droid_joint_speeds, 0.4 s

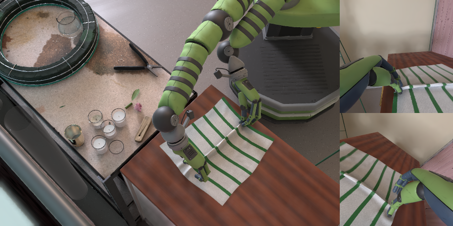R joints 31 67 21 21 -5 71 -74, 794 -549 798, 0 -4 -100, 73 69 -3, 46, tips 15 10 146, 23 72 143, 6 72 144. L joints -73 96 -41 44 -33 65 139, 624 -361 778, 59 -10 -80, -56 -77 -31, 0, tips 15 -33 146, 23 -46 145, 6 -46 144. Torso joints 344. Camera 1264 -571 2131, -45 -3 -89, 1 100 -4

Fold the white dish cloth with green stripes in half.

[0.13, -0.42, 0.01, 0.97, -0.04, -0.81, -0.10, 0.54, 0.000, -0.012, -0.002, 0.000, 0.012, 0.000, 0.000, 0.011, 0.001, 0.00, 0.00, 0.00, 0.00, 0.00, 0.00, 0.00, 1.00, 0.000, 0.000, 0.000, 0.000, 0.000, 0.000, 0.000, 0.000, 0.000, 0.000]
